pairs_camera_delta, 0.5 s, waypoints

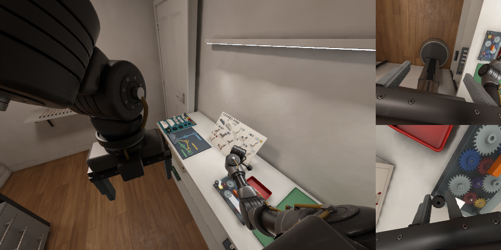R 288 333 837, 0 83 56, -33 53 -78, 29. L -102 127 278, 0 83 56, 92 -22 32, 110. Base. Head -23 34. Camera 799, 0 -82 -57

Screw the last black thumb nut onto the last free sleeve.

R: position x=-19 y=-5 z=+8 rotation rx=+0.1 ry=-0.2 rz=-0.1 grip=-1 | L: position x=+1 y=+0 z=-1 rotation rx=+0.1 ry=+0.0 rz=+0.0 | base forward=+0 left=+0 turn_left=+0.0
